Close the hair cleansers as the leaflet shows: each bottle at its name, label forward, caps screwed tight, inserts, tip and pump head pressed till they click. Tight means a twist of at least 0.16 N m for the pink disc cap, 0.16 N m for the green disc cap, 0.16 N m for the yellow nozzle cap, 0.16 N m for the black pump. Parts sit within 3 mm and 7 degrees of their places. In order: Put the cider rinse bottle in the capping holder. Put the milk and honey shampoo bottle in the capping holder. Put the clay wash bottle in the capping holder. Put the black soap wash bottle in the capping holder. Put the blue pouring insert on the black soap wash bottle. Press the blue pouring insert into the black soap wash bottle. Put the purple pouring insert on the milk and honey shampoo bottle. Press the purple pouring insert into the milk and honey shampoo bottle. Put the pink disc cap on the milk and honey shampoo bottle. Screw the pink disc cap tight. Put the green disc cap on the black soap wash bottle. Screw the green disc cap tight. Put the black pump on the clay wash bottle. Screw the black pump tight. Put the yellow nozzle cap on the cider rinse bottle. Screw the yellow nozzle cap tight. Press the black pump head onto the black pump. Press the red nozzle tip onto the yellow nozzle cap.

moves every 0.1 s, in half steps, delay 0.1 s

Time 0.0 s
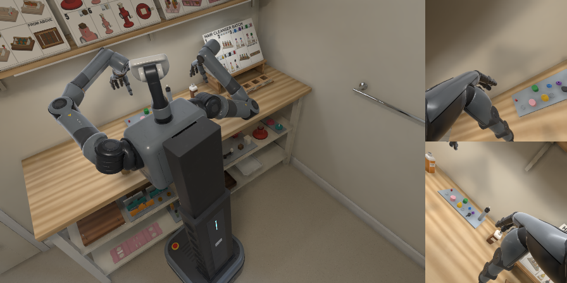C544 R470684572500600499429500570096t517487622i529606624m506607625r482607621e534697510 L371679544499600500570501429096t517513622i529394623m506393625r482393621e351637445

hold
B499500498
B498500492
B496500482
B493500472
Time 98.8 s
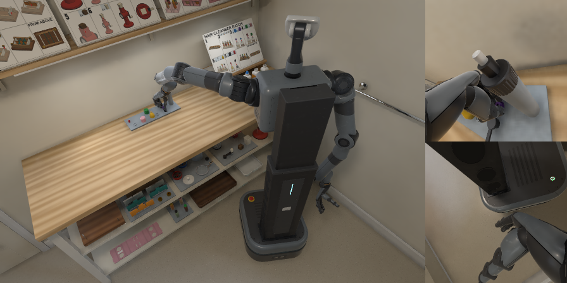C544 R656854455547546425446582516096t517487622i529606623m506607625r482607621e653724478 L400747597498600500597501474008t517470624i524445625m506445626r487460567e456649524

L504450501500502500500t502485496i500501498m500505497r500500497
L514428503500504500500i500503499
L517436503500504500500t501488497i500505499m500508496r500500497
L510468501t500490497r500500497
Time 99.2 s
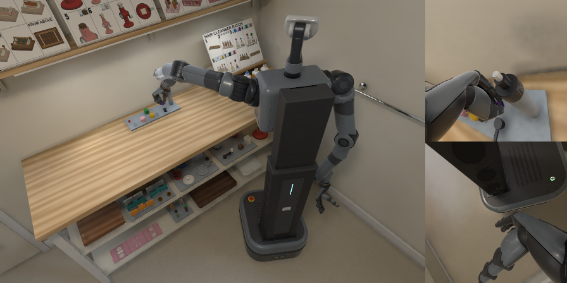C544 R656854455547546425446582516096t517487622i529606623m506607625r482607621e653724478 L401740598498600500596502473006t517467624i524444625m506444626r487460565e455643520

hold
Lt500493498i500504498m500507496r500500497
Lr500500497
Lt501492498i500503499
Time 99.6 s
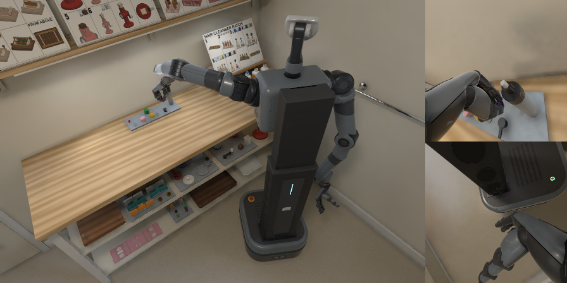C544 R656854455547546425446582516096t517487622i529606623m506607625r482607621e653724478 L402734598498600500596502471006t517466624i524445625m506443626r487460561e455641518

L501498499m500507497r500499498
L501498499
hold
hold
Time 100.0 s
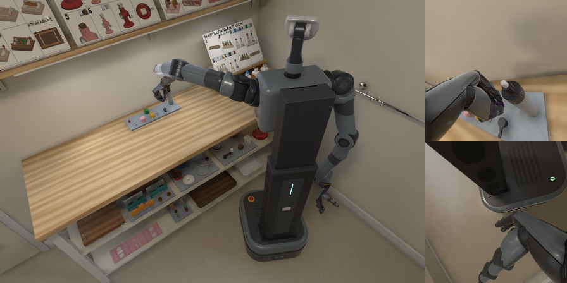C544 R656854455547546425446582516096t517487622i529606623m506607625r482607621e653724478 L402734598498600500596502471006t517467624i524445625m506443626r487459558e455641518

L520460503500502500500
L540422506500504500500
L548402509500506500500
L551406509499506499500t501491498m500508496r500499499
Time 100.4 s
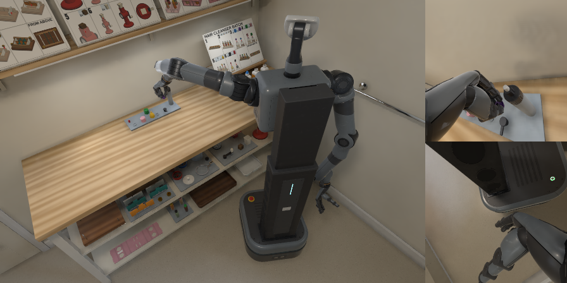C544 R656854455547546425446582516096t517487622i529606623m506607625r482607621e653724478 L406726599498600500595502470006t517467624i524445625m506444626r487459558e454637514

L559414515499506499500t501490497i500504498e503468475
L568426518t501489497m500509496r500499499
L580444522500504500500r500499499
L593460523500506500500
